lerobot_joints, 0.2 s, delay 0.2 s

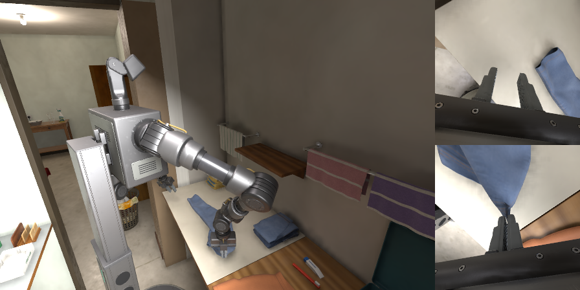R joints 51 57 -119 112 -27 -38 77, 268 -344 66, 7 8 -99, 75 -67 0, 3. L joints -13 -6 25 108 -36 -67 39, 386 312 82, 43 -4 -90, 41 -88 24, 35. Torso joints 933. Base. Camera -247 -925 874, 62 71 -33, 74 -67 -5
{"right_j1.pos": 51.4, "right_j2.pos": 56.6, "right_j3.pos": -118.8, "right_j4.pos": 112.0, "right_j5.pos": -26.6, "right_j6.pos": -37.8, "right_j7.pos": 77.2, "right_grip.pos": 3, "left_j1.pos": -13.4, "left_j2.pos": -5.6, "left_j3.pos": 24.6, "left_j4.pos": 107.9, "left_j5.pos": -36.0, "left_j6.pos": -67.0, "left_j7.pos": 39.2, "left_grip.pos": 32, "t1.pos": 932.6, "forward.pos": 0.0, "left.pos": 0.0, "turn_left.pos": 0.0}

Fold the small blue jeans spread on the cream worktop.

{"right_j1.pos": 47.3, "right_j2.pos": 58.4, "right_j3.pos": -119.3, "right_j4.pos": 107.4, "right_j5.pos": -17.6, "right_j6.pos": -33.7, "right_j7.pos": 67.8, "right_grip.pos": 4, "left_j1.pos": -13.5, "left_j2.pos": -5.6, "left_j3.pos": 24.5, "left_j4.pos": 108.0, "left_j5.pos": -35.9, "left_j6.pos": -67.0, "left_j7.pos": 39.2, "left_grip.pos": 32, "t1.pos": 932.6, "forward.pos": 0.1, "left.pos": 0.0, "turn_left.pos": 0.0}
